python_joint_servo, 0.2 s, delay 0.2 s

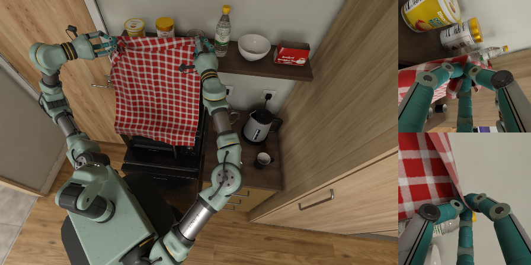R joints 115 -3 -88 60 22 -1 125, 607 278 708, 41 89 21, 44 -40 80, 0, tips 0 -2 146, 8 4 149, -5 5 148. L joints 119 93 -48 113 -122 96 -1, 362 525 663, 98 2 -17, 17 14 98, 1, tips 0 6 147, 6 -7 148, -9 -5 147. Torso joints 489. Camera 174 -247 1173, 34 39 -86, 79 -62 3
right.servo_j([2.012, -0.050, -1.544, 1.048, 0.385, -0.015, 2.185])
right.gripper.move(0.000)
right.move_thumb(0.000, -0.002, 0.146)
right.move_index(0.008, 0.004, 0.149)
right.move_middle(-0.005, 0.005, 0.148)
left.servo_j([2.071, 1.630, -0.842, 1.964, -2.122, 1.682, -0.018])
left.gripper.move(0.001)
left.move_thumb(0.000, 0.006, 0.147)
left.move_index(0.006, -0.007, 0.148)
left.move_middle(-0.009, -0.005, 0.147)
torso.move(0.489)

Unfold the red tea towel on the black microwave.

right.servo_j([2.066, -0.070, -1.597, 0.979, 0.409, 0.045, 2.206])
right.gripper.move(0.055)
right.move_thumb(0.000, 0.027, 0.122)
right.move_index(-0.034, -0.020, 0.105)
right.move_middle(0.034, -0.020, 0.105)
left.servo_j([2.088, 1.565, -0.801, 1.911, -2.179, 1.774, -0.069])
left.gripper.move(0.049)
left.move_thumb(0.000, -0.027, 0.121)
left.move_index(-0.032, 0.018, 0.107)
left.move_middle(0.029, 0.017, 0.110)
